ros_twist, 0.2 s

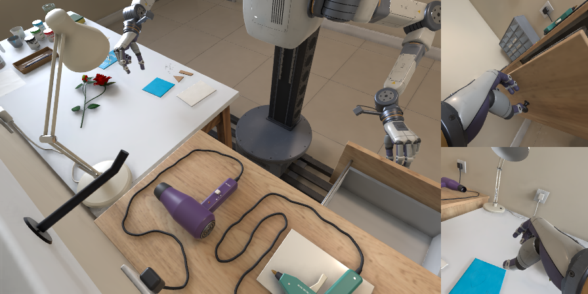R 539 -349 863, 26 45 -85, 93 10 34, 42, tips 12 2 125, 15 75 125, 6 44 75, -10 40 66, -21 39 60. L 271 593 725, 49 41 -77, -59 -49 -64, 30, tips 15 -24 124, 24 -69 125, 6 -70 125, -10 -40 66, -21 -39 60. Base. Camera 955 522 1445, -43 -45 -78, -65 76 -8

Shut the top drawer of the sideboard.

right_twist: {linear: {x: 0.000, y: 0.000, z: 0.000}, angular: {x: 0.00, y: 0.00, z: 0.00}}
right_gripper: {position: 0.042}
right_thumb: {thumb_x: 0.000, thumb_y: 0.000, thumb_z: 0.000}
right_index: {index_x: 0.000, index_y: 0.000, index_z: 0.000}
right_middle: {middle_x: 0.000, middle_y: 0.000, middle_z: 0.000}
right_ring: {ring_x: 0.000, ring_y: 0.000, ring_z: 0.000}
right_little: {little_x: 0.000, little_y: 0.000, little_z: 0.000}
left_twist: {linear: {x: 0.020, y: -0.002, z: -0.006}, angular: {x: 0.00, y: 0.00, z: 0.00}}
left_gripper: {position: 0.030}
left_thumb: {thumb_x: 0.000, thumb_y: 0.000, thumb_z: 0.000}
left_index: {index_x: 0.000, index_y: 0.000, index_z: 0.000}
left_middle: {middle_x: 0.000, middle_y: 0.000, middle_z: 0.000}
left_ring: {ring_x: 0.000, ring_y: 0.000, ring_z: 0.000}
left_little: {little_x: 0.000, little_y: 0.000, little_z: 0.000}
cmd_vel: {linear: {x: 0.000, y: 0.000}, angular: {z: 0.00}}
